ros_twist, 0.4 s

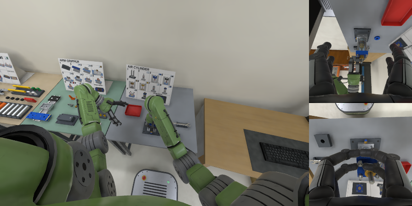R 418 59 152, 0 0 -100, 0 100 0, 0, tips 18 -5 129, 18 4 129, -18 12 131, -18 -14 130. L 449 281 201, 0 -65 -76, 100 0 0, 126, tips 18 74 147, 18 -74 147, -18 -74 147, -18 74 147. Base. Camera 106 12 847, 58 8 -81, 14 -99 0

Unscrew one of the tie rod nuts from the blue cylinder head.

right_twist: {linear: {x: 0.002, y: -0.010, z: 0.001}, angular: {x: 0.00, y: 0.00, z: 0.56}}
right_gripper: {position: 0.000}
right_thumb: {thumb_x: 0.000, thumb_y: 0.005, thumb_z: -0.005}
right_index: {index_x: 0.000, index_y: -0.005, index_z: -0.005}
right_middle: {middle_x: 0.000, middle_y: -0.005, middle_z: -0.008}
right_ring: {ring_x: 0.000, ring_y: 0.005, ring_z: -0.009}
left_twist: {linear: {x: 0.000, y: 0.000, z: 0.000}, angular: {x: 0.00, y: 0.00, z: 0.00}}
left_gripper: {position: 0.126}
left_thumb: {thumb_x: 0.000, thumb_y: 0.000, thumb_z: 0.000}
left_index: {index_x: 0.000, index_y: 0.000, index_z: 0.000}
left_middle: {middle_x: 0.000, middle_y: 0.000, middle_z: 0.000}
left_ring: {ring_x: 0.000, ring_y: 0.000, ring_z: 0.000}
cmd_vel: {linear: {x: 0.000, y: 0.000}, angular: {z: 0.000}}
